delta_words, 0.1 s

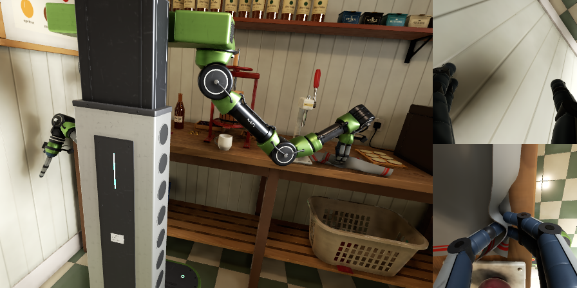R 601 312 964, 1 99 10, -19 10 -98, 0, tips 0 -8 145, 12 6 145, -12 7 145. L -803 485 1018, -58 79 21, 33 46 -82, 126, tips 0 75 145, 12 -74 147, -12 -74 147. Camera 1263, 3 29 96, 100 -10 0

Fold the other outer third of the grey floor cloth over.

R right 5 up 6 away 16 tipnear 11 tipleft 2t500502499i500498499m500497499
